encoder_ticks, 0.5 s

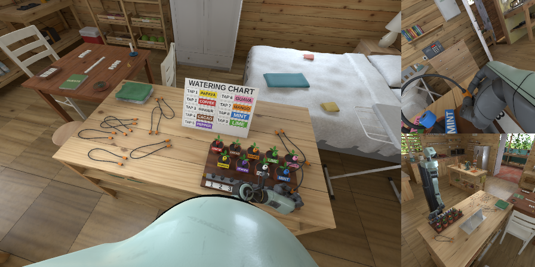R joints 20 -13 109 -66 -64 147, 435 -330 885, 69 -59 -42, -64 -77 1, 1, tips 24 42 128, 25 69 131, 8 54 76, -13 52 67. Torso joints 655. Base. Camera 101 18 1628, 59 15 -79, 25 -97 0
2271,1897,3288,1301,1317,3726,1,24,42,128,25,69,131,8,54,76,-13,52,67,655,0,0,2048

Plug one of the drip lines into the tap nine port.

2272,1897,3279,1299,1319,3733,0,22,48,126,25,60,126,8,54,76,-14,52,67,655,0,0,2048
